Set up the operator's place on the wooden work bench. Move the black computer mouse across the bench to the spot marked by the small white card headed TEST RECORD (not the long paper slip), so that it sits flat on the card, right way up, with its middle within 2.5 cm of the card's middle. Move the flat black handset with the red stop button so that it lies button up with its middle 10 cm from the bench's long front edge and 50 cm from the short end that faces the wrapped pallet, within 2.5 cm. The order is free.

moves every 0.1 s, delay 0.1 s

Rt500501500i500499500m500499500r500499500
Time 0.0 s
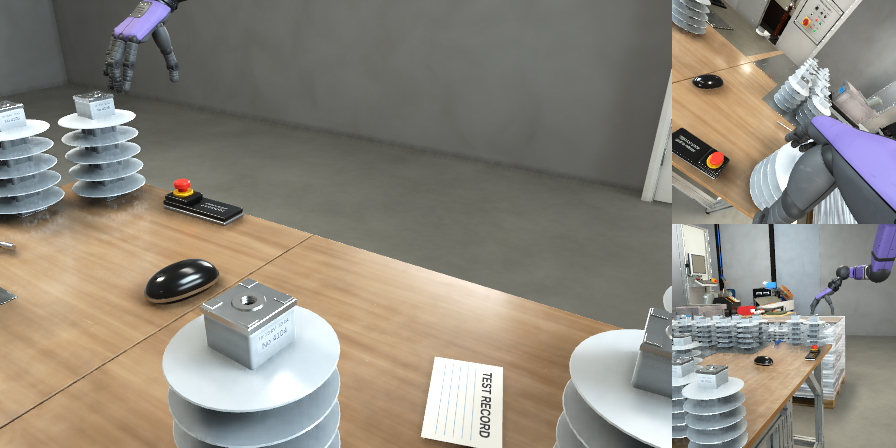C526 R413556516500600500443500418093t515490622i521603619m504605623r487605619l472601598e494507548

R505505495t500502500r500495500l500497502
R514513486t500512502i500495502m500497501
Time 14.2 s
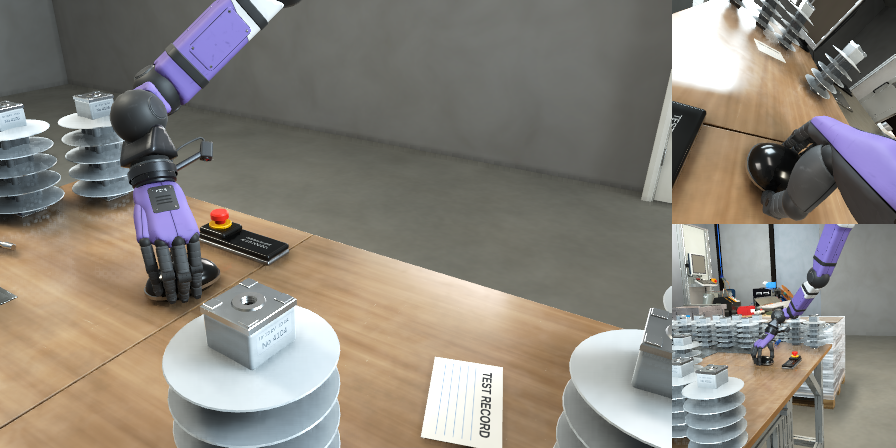C526 R444607428500600500544500410056t516512622i521582623m504583623r487584619l472581606e476510486

R500483499
R500476498
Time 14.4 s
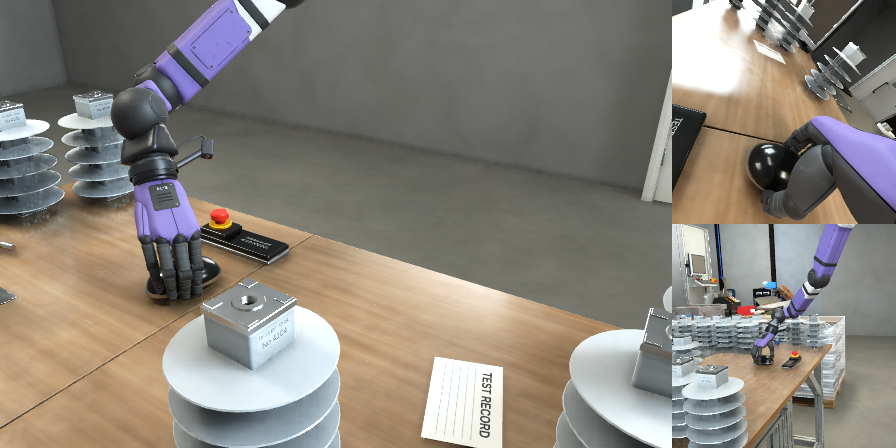C526 R444605428500600500544500410055t517512622i521582623m504583623r487584620l472578607e478512487

R504476497t499533491i500480498m501485497
R508480495t499531492i500481499m501486498
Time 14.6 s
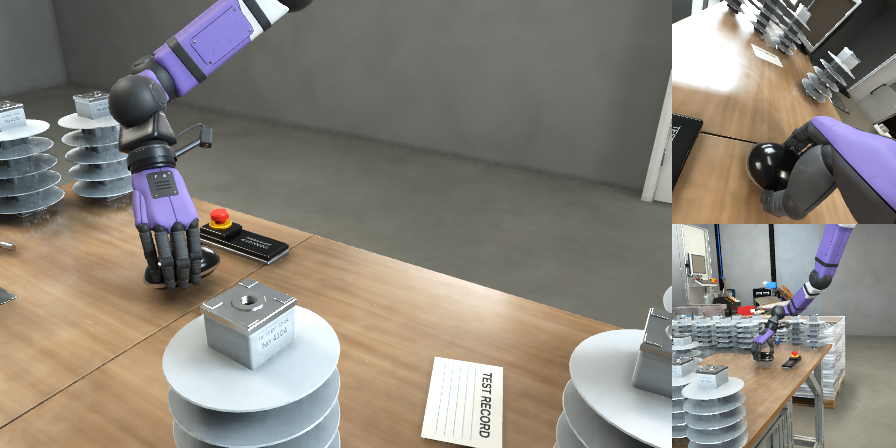C526 R444599427500600500544500410055t517512623i521582623m504583623r487584620l472577607e481513488

R507489496t498528493i499483499m501487498r501495500
Rt498526494i499485499m500488498
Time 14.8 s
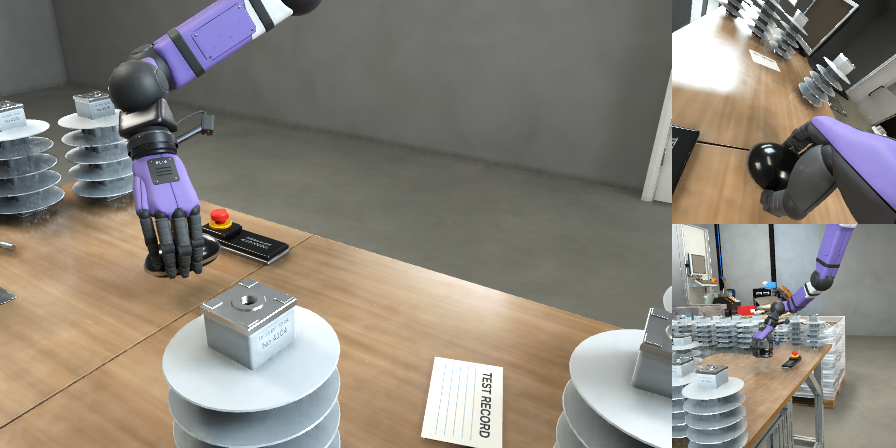C526 R447595426500600500544500410056t517512623i522582623m504583623r487584620l472577607e482514488

R500500500t497525494r501496500
hold
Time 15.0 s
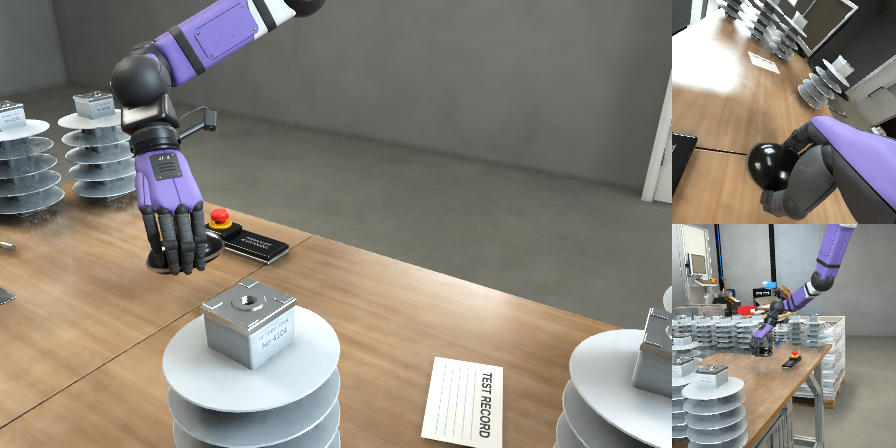C526 R447595426500600500544500410056t517511623i521582623m504583623r487584620l472577607e482514488

hold
hold
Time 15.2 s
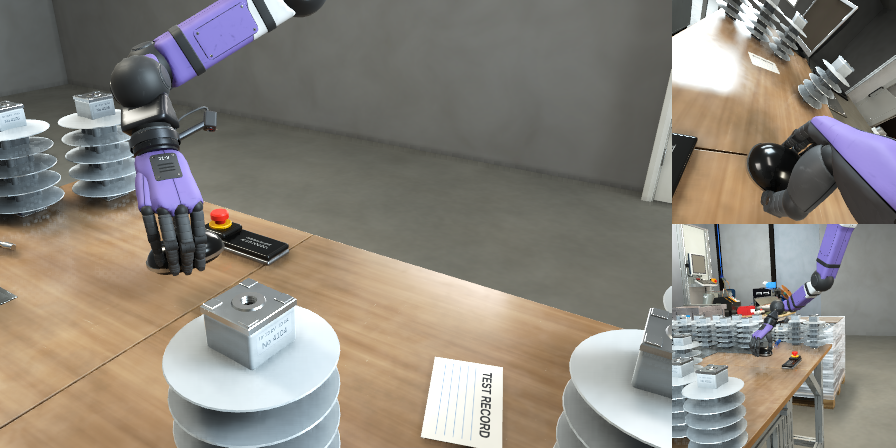C526 R447595426500600500544500410056t516511623i521582623m504583623r487584620l472577607e482514488

R512499491500501500500
R526500482500503500500
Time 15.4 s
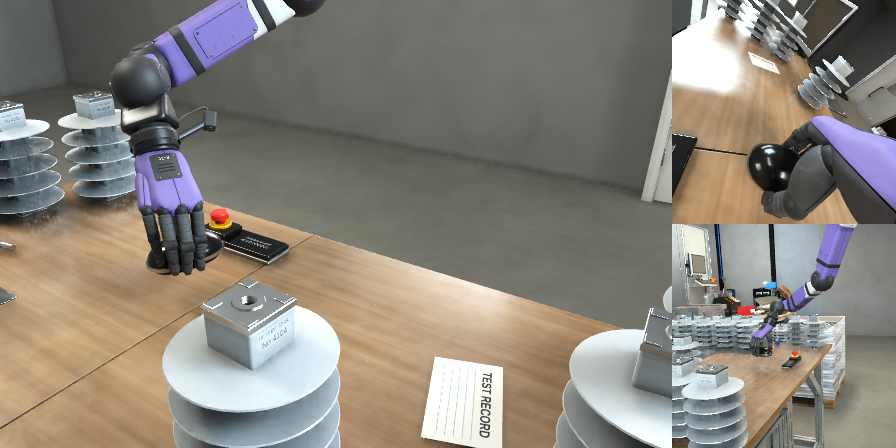C526 R447595426500600500544500410056t516511623i521582623m504583623r487584620l472577607e484514488

R540501474500505500500t499527494
R545500470500507500500
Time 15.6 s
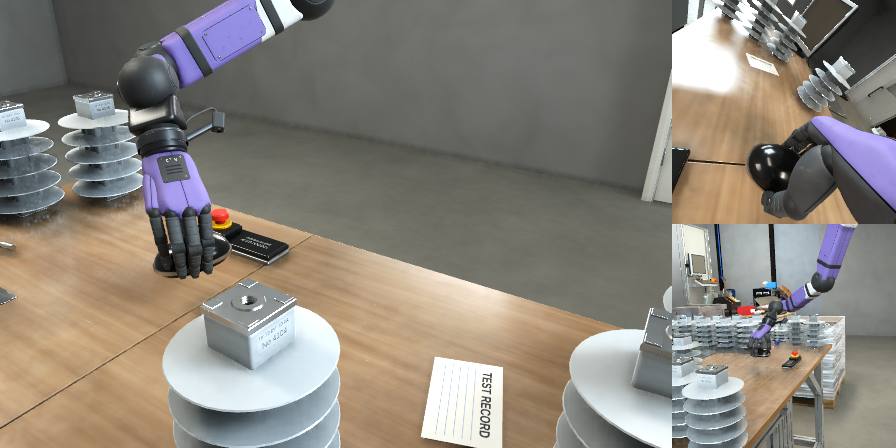C526 R454595421500600500541500409056t516511623i521582623m504583623r487584620l472577607e491517488

R549500467499508500500
R549500467499509500500
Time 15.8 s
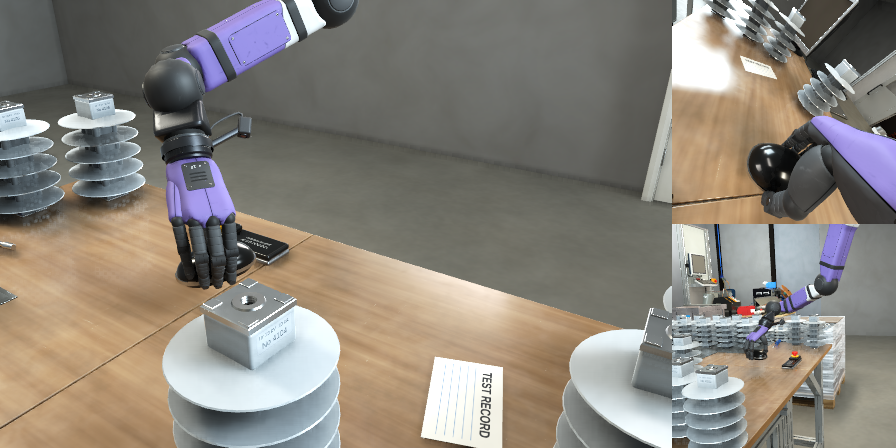C526 R464595414500600501536500407056t516511623i521581623m504583623r487584620l472577607e500520488

R549500468500510500500
R549499467499511501500
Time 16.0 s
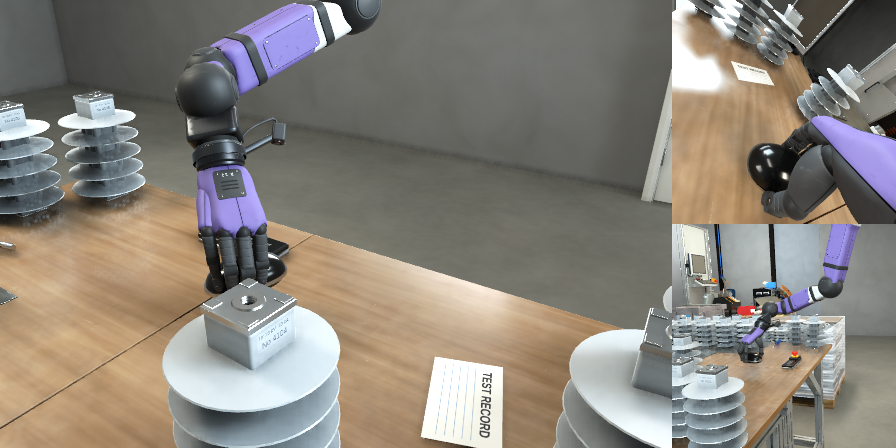C526 R474595407500600501530501405056t516511623i521581623m504583623r487584620l472577607e507522489

R550500467499511501500
R550500467499511500500
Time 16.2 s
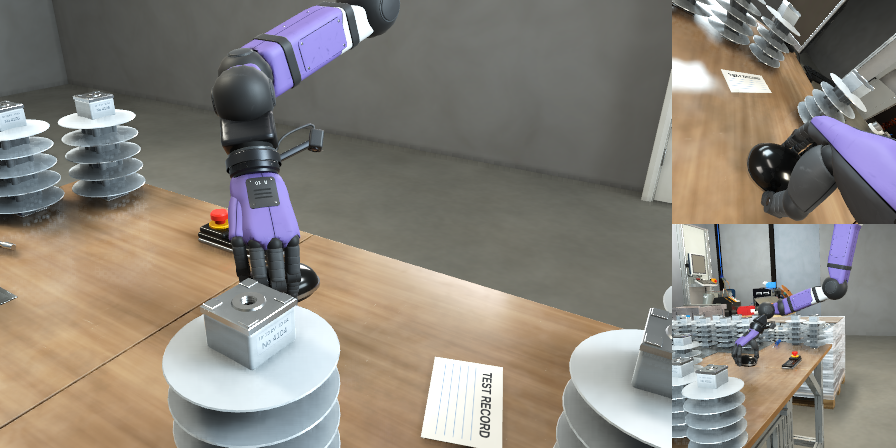C526 R482595401500600501524501403056t516511623i521581623m504583623r487584620l472577607e511522491

R549499466499511500500
R549499467499511500500
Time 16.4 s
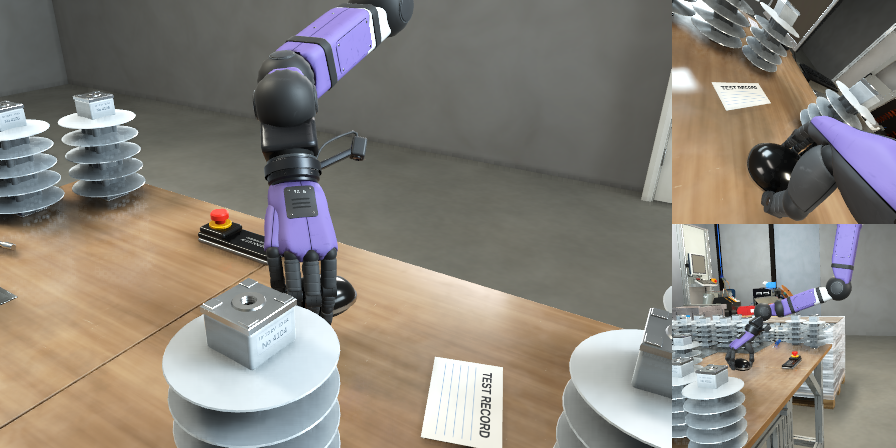C526 R493595394500600501516501401056t516511623i521581623m504583623r487584620l472577607e515523491

R550500468499510500500
R550500467499509501500
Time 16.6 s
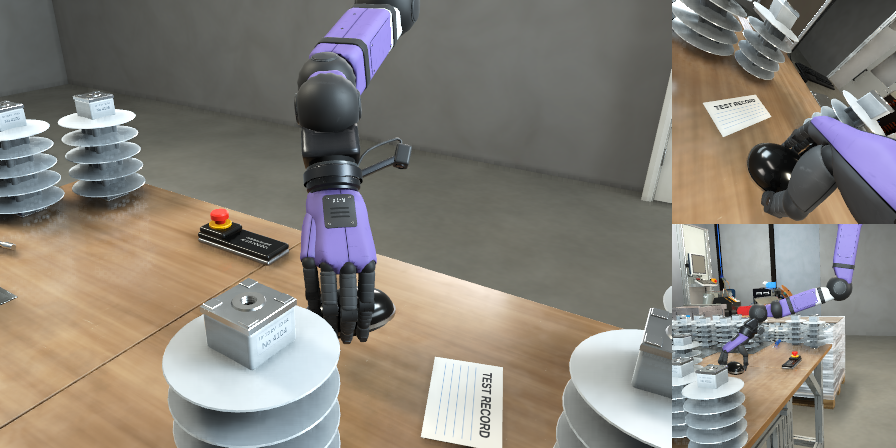C526 R503595387501600501508501400056t516511623i521581623m504583623r487584620l472577607e517523490

R550501467500508501500
R548505468500507500500
